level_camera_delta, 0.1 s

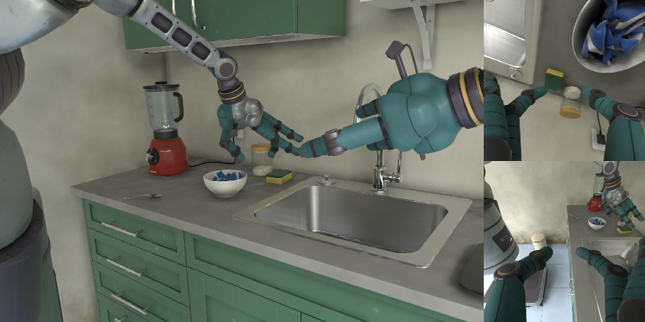R 150 148 732, -72 35 60, 64 -1 77, 55, tips 0 -43 232, 37 164 207, 0 40 234, -37 164 207. L 34 298 1365, 27 88 40, -94 15 30, 85, tips 0 58 232, 37 -157 213, 0 -55 234, -37 -157 213. Camera 1332, -1 23 97, 100 4 0

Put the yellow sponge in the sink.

R500500500500500500501t500500500i500500500m500500500r500500500 L525514509508515502501t500500500i500494494m500500500r500494494
